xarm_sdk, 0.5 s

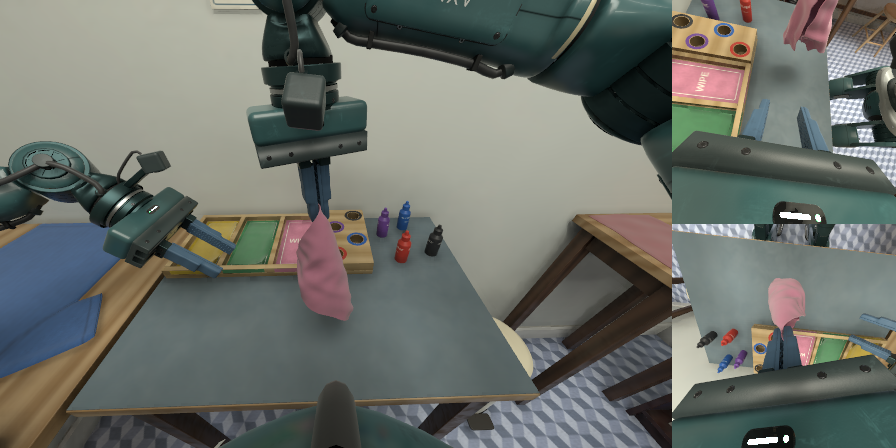R 355 23 238, -2 -5 -100, -35 94 -4, 2. L 366 184 140, -4 -75 -66, -100 5 0, 40. Base. Head 0 37. Camera 116 0 396, 80 0 -60, 0 -100 0
right.set_servo_cartesian([354.9, 22.8, 237.8, -177.6, -1.9, -159.8])
right.set_gripper_position(15)
left.set_servo_cartesian([366.3, 184.0, 139.8, -179.9, -48.5, -93.2])
left.set_gripper_position(310)
base.move(0.0, 0.0, 0.0)
head.move(0.0, 37.2)

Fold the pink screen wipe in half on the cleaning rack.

right.set_gripper_position(0)
left.set_servo_cartesian([366.3, 184.0, 139.7, -179.9, -48.4, -93.1])
